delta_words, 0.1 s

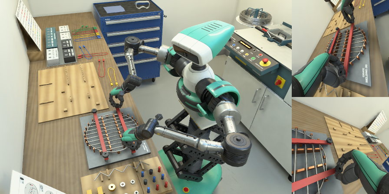R -153 900 1045, -1 100 -2, -90 0 43, 21, tips 16 29 124, 24 64 125, 6 65 125, -10 43 56, -22 42 51. L -49 899 745, 1 100 -1, 83 -1 -56, 21, tips 16 -28 124, 23 -63 125, 6 -64 125, -10 -43 56, -22 -42 51. Base. Camera 965, 1 63 78, 100 -1 0

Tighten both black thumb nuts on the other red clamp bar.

R right 2 cw 21 tipright 1 close 15t500514496i499493498m499490496r500500500l500500500 L left 1 up 1 tipaway 1 cw 23 close 15t500487497i499505499m501507498r500500500l501500500 B500500500
